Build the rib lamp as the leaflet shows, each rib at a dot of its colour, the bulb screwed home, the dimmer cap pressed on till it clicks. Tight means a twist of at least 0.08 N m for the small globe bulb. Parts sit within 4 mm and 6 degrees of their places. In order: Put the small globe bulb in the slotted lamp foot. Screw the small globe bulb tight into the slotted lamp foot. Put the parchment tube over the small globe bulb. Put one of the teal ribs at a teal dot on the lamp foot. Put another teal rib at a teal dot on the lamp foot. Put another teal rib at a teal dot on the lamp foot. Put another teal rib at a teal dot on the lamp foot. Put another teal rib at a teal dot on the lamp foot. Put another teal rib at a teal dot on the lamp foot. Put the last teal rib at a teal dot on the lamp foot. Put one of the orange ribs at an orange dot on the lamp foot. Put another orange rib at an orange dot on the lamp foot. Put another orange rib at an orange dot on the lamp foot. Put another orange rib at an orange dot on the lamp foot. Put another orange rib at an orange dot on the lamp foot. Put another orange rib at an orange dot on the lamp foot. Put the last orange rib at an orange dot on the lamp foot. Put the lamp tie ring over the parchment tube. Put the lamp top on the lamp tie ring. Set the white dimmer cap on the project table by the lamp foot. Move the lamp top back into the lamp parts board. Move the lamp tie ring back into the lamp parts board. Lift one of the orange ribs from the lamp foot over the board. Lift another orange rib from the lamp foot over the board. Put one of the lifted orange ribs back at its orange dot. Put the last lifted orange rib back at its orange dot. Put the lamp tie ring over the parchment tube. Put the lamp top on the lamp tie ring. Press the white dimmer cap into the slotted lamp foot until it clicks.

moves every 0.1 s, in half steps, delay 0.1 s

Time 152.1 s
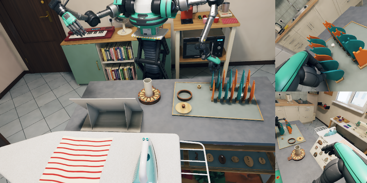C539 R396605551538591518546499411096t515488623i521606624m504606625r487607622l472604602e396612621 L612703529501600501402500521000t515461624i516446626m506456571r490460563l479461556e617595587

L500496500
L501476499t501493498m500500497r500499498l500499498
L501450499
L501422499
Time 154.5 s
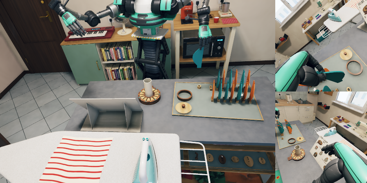C539 R396605551538591518546499411096t515488623i521606624m504606625r487607622l472604602e396612621 L584651530500600499518501598000t515461625i516447626m506456567r490459560l479460554e617578631

L445496506500568500500e522554477
L441496504500566500500
L439496503499566501500
L438498504499568501500
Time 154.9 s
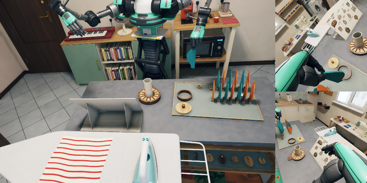C539 R396605551538591518546499411096t515488623i521606624m504606625r487607622l472604602e396612621 L573651531500600499561501579000t515461625i516447626m506456567r490459560l479460554e621588627

L435498504499568501500e508528439
L435500504500566500500e504526429
L434500506500566500500
L435498504500566500500
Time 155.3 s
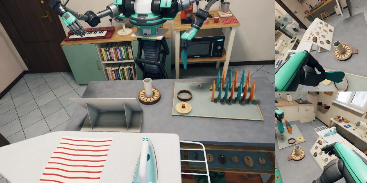C539 R396605551538591518546499411096t515488623i521606624m504606625r487607622l472604602e396612621 L558650532498600499593502537000t515461625i516447626m506456567r490459560l479460554e623597611

L435498504501566501500
L434498503501566501500
L434498503500566500500
L429500505499566501500
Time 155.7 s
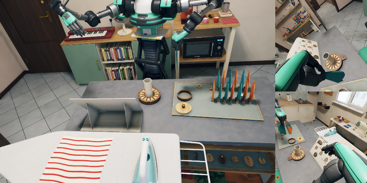C539 R396605551538591518546499411096t515488623i521606624m504606625r487607622l472604602e396612621 L546650533498600500600502496000t515461625i516447626m506456567r490459560l479460554e621601597

L424502505501564501500
L411506507501562501500
L398510505500560500500
L391514507500552500500
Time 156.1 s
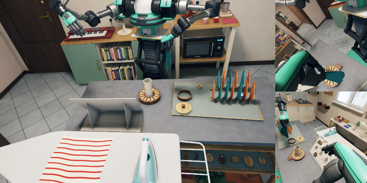C539 R396605551538591518546499411096t515488623i521606624m504606625r487607622l472604602e396612621 L526652534497600502585503448000t515461625i516447626m506456567r490459560l479460554e608610571

L390516508500542500500e412528416
L404516508500528500500e421518436
L425512506499518501500
L460508504500508503500
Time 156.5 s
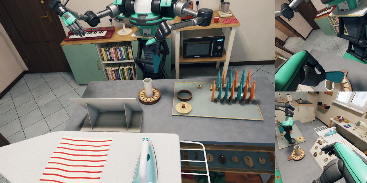C539 R396605551538591518546499411096t515488623i521606624m504606625r487607622l472604602e396612621 L506655535498600503571504430000t515461625i516447626m506456567r490459560l479460554e592615556

hold
L501500501
L501500501500500500500
hold
